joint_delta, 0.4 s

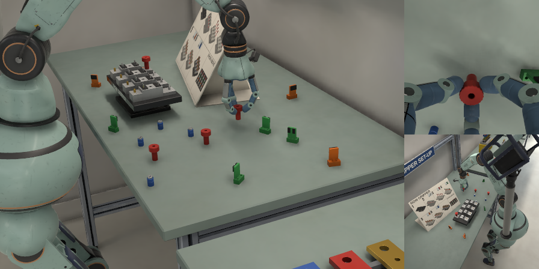R joints 19 31 98 3 44 70, 478 -165 53, 0 0 -100, -1 -100 0, 21, tips 0 -19 145, 16 9 145, -15 9 145. Torso joints 285. Base. Camera -180 -1578 724, 33 84 -43, 92 -39 -6

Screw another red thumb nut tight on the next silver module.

R479430524496542292485t500508497i490494495m510494495 B500500500
